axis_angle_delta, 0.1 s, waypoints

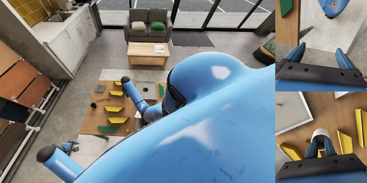R 501 -282 152, 0 1 -100, -58 81 1, 25. L 371 294 171, 0 0 -100, -75 66 0, 94. Base. Camera 83 -46 941, 41 -36 -84, -66 -75 0

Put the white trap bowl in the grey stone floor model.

right position: -1.6 -11.1 -0.8; rotation: -0.04 -0.01 -1.00 13.0; gripper: 2.9
left position: 0.0 0.0 -0.1
base: 0.0 0.0 0.0
